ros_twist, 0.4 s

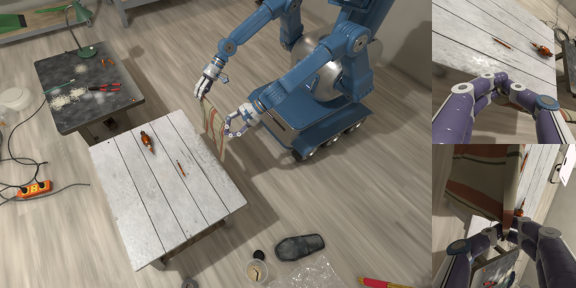R 711 -111 503, 70 19 -69, 61 35 71, 0, tips 0 -5 143, 12 8 145, -12 7 145. L 712 119 503, 71 -19 -68, 16 -89 42, 0, tips 0 5 144, 12 -3 145, -12 -7 147. Camera 1062 589 1266, -30 -48 -83, -85 52 1

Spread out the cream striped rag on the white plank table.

right_twist: {linear: {x: 0.004, y: -0.001, z: -0.143}, angular: {x: -0.03, y: 0.13, z: 0.00}}
right_gripper: {position: 0.000}
right_thumb: {thumb_x: 0.000, thumb_y: 0.000, thumb_z: 0.000}
right_index: {index_x: 0.000, index_y: 0.000, index_z: 0.000}
right_middle: {middle_x: 0.000, middle_y: 0.000, middle_z: 0.000}
left_twist: {linear: {x: 0.007, y: -0.001, z: -0.144}, angular: {x: 0.03, y: 0.13, z: 0.00}}
left_gripper: {position: 0.000}
left_thumb: {thumb_x: 0.000, thumb_y: 0.000, thumb_z: 0.000}
left_index: {index_x: 0.000, index_y: 0.000, index_z: 0.000}
left_middle: {middle_x: 0.000, middle_y: 0.000, middle_z: 0.000}
